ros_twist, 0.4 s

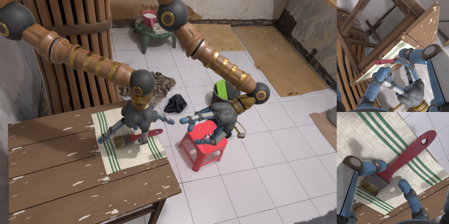R 461 153 756, 0 1 -100, 100 0 0, 42, tips 0 -31 179, 146 0 158, 0 31 179, -146 0 157. L 555 355 794, 0 -77 -64, 100 0 0, 39, tips 0 30 179, 146 0 158, 0 -29 179, -146 0 157. Camera 934 -37 1540, -53 34 -77, 38 91 15

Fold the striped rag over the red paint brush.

right_twist: {linear: {x: 0.009, y: -0.013, z: 0.042}, angular: {x: 0.00, y: 0.00, z: 0.00}}
right_gripper: {position: 0.040}
right_thumb: {thumb_x: 0.000, thumb_y: 0.004, thumb_z: 0.000}
right_index: {index_x: 0.000, index_y: 0.000, index_z: 0.000}
right_middle: {middle_x: 0.000, middle_y: 0.000, middle_z: 0.000}
right_ring: {ring_x: 0.000, ring_y: 0.000, ring_z: 0.000}
left_twist: {linear: {x: 0.000, y: 0.000, z: 0.000}, angular: {x: 0.00, y: 0.00, z: 0.00}}
left_gripper: {position: 0.040}
left_thumb: {thumb_x: 0.000, thumb_y: 0.000, thumb_z: 0.000}
left_index: {index_x: 0.000, index_y: 0.000, index_z: 0.000}
left_middle: {middle_x: 0.000, middle_y: 0.000, middle_z: 0.000}
left_ring: {ring_x: 0.000, ring_y: 0.000, ring_z: 0.000}
